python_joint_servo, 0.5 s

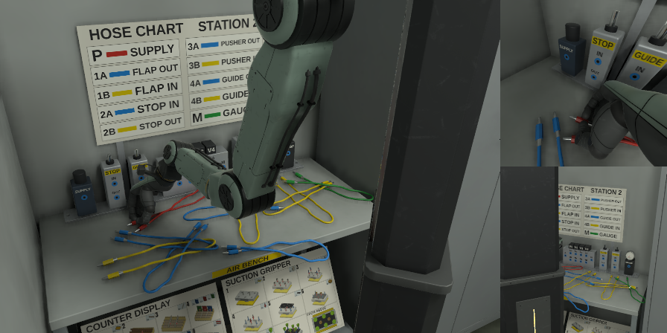R joints 38 16 72 25 -64 -2, 586 -248 1, 7 45 -89, 83 -52 -20, 0, tips 22 43 128, 25 69 130, 8 52 87, -13 48 77. Torso joints 761. Base. Camera -57 642 733, 28 -84 -46, -95 -32 0
arm.servo_j([0.672, 0.271, 1.258, 0.435, -1.118, -0.037])
arm.gripper.move(0.000)
arm.move_thumb(0.022, 0.043, 0.128)
arm.move_index(0.025, 0.069, 0.130)
arm.move_middle(0.008, 0.052, 0.087)
arm.move_ring(-0.013, 0.048, 0.077)
torso.move(0.761)
base.move(0.000, 0.000, 0.000)

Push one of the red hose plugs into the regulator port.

arm.servo_j([0.668, 0.265, 1.285, 0.423, -1.137, -0.017])
arm.move_thumb(0.024, 0.051, 0.125)
arm.move_index(0.026, 0.061, 0.127)
arm.move_middle(0.008, 0.052, 0.084)
arm.move_ring(-0.013, 0.049, 0.076)
